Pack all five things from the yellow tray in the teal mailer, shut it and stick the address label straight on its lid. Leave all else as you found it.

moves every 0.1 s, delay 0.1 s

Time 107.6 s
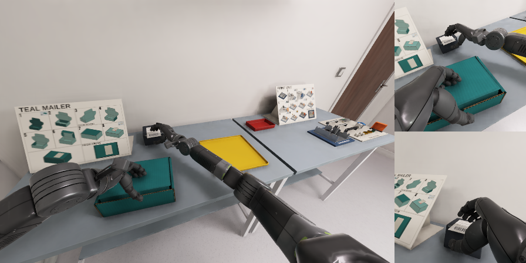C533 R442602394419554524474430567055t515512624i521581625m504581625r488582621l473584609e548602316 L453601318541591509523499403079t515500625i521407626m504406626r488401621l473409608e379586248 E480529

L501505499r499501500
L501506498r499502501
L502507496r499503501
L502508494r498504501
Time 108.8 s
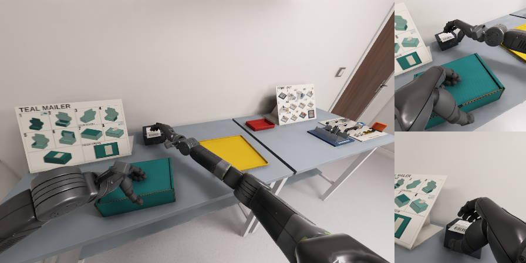C533 R442602394419554524474430567055t515512624i521581625m504581625r488582621l473584609e548602317 L454602317541591509523499403079t515500625i521407626m504406626r489400621l473408608e379587247 E480529

Lr497516502
Lr497516502
Rt500499501i500502501m500497499 Lr497517502
Rt500492501i498510501m500484492r500489497l500496500
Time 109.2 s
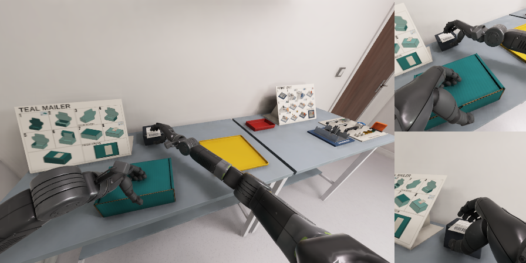C533 R442602394419554524474430567055t515512624i521582625m504581625r488582621l473584609e548602316 L454602317541591509523499403079t515500625i521407626m504406626r488402621l472405607e379586247 E480529

Rt500484500i496517500m501469475r501469483l503475496 Lr497517501
Rt500480498i495517498m501468460r502460459l506457476
Rt500484498i498513498m499483463r502474454l505464459 Lr497517501
Rm500493480r501491470l502483460
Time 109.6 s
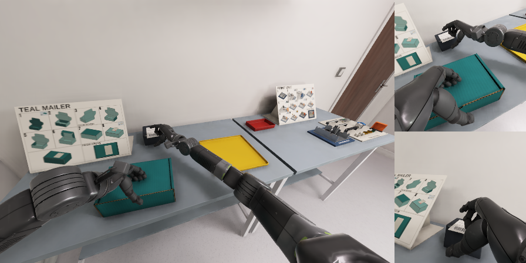C533 R442602394419554524474430567065t515493624i518600626m504546590r489542590l478546594e548602316 L454602317541591509523499403079t515500625i521407626m504406626r488404621l472405607e379586247 E480529

Ri498504499m501499491l500499479
Rm501499495l501501493 Lr497515502
Rr500500498l501500498
Rt500506501i499498500r500501496l500500497 L502507496t500499500i500501500m500501500r497513501l500501501
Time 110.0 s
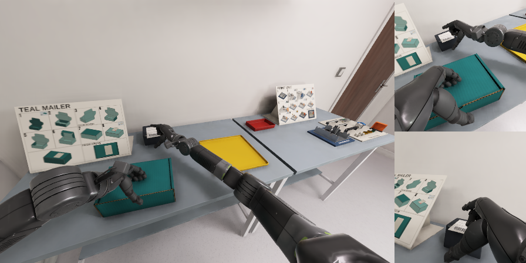C533 R442602394419554524474430567072t515488623i515605624m506544575r490539570l479539563e548603316 L454602317541591509523499403079t515500625i521407626m504406626r488405621l472405607e379586247 E480529

R498503502t501512501i500494501 L502498496496500500500t500494500i500506500m500507500r499511500l500507502
R496509506t500516501i500490501 L500485496496500503500t500489500i500511500m500512500r500513500l500510502
R495512510t500513500i500491500 L487474502497501506500t500489500i500511500m500512500r500511500l500512501
R496510512501500501500t500513500i500493499 L470469509499502509500t500490500i500511500m500512500r501511500l500512500
